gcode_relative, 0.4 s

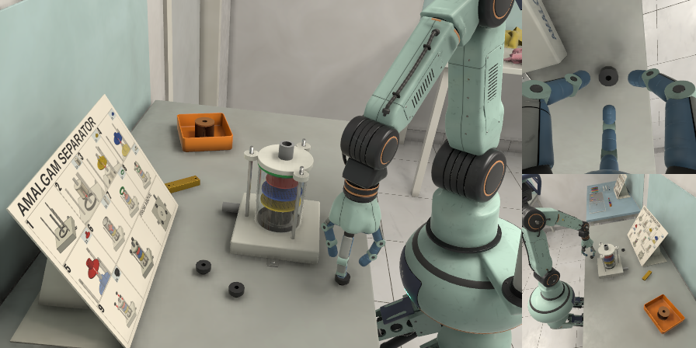R 255 208 57, 0 0 -100, -60 80 0, 51, tips 0 -33 147, 29 17 146, -29 17 146. Base. Camera 487 968 685, -6 -86 -51, -100 3 7

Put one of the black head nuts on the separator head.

G91 G1 X1.1 Y1.3 Z-35.8 A0.0 B0.0 C0.0 S41.0
M100 (thumb) 0.0 5.0 -0.6
M100 (index) -5.5 -3.7 -1.1
M100 (middle) 6.0 -3.6 -1.0
